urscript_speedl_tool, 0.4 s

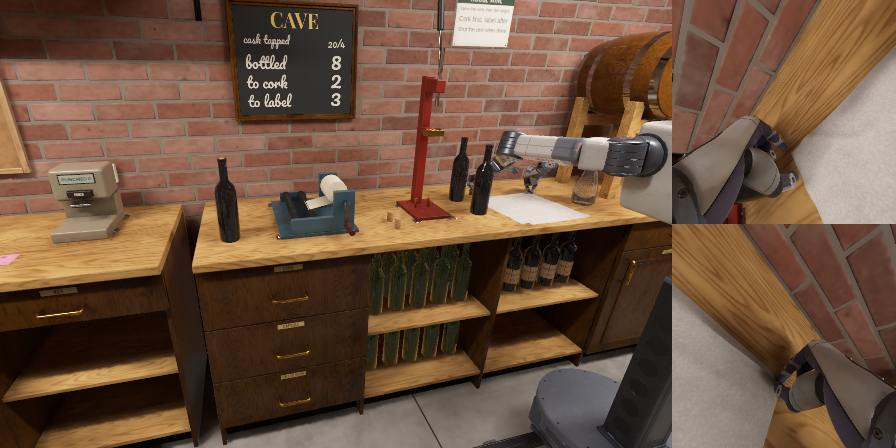R 1007 566 1785, 23 97 6, -26 0 97, 0, tips 16 40 123, 17 54 124, 7 45 63, -10 43 56, -22 42 51. L 679 553 1689, -31 95 -9, 25 -1 -97, 20, tips 15 -22 124, 15 -71 125, 7 -43 74, -10 -40 66, -21 -39 60. Base. Camera 1480, 0 39 92, 100 -1 0

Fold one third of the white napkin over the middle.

speedl(in_tool([0.000, 0.000, 0.000, 0.00, 0.00, 0.00]), a=5) # right
rq_move(255) # right
set_thumb([0.000, 0.000, 0.000]) # right
set_index([0.000, 0.000, 0.000]) # right
set_middle([0.000, 0.000, 0.000]) # right
set_ring([0.000, 0.000, 0.000]) # right
set_little([0.000, 0.000, 0.000]) # right
speedl(in_tool([0.016, -0.003, 0.020, -0.04, -0.01, -0.01]), a=5) # left
rq_move(201) # left
set_thumb([0.000, 0.000, 0.000]) # left
set_index([0.000, 0.000, 0.000]) # left
set_middle([0.000, 0.000, 0.000]) # left
set_ring([0.000, 0.000, 0.000]) # left
set_little([0.000, 0.000, 0.000]) # left
set_base([0.000, 0.000, 0.000])
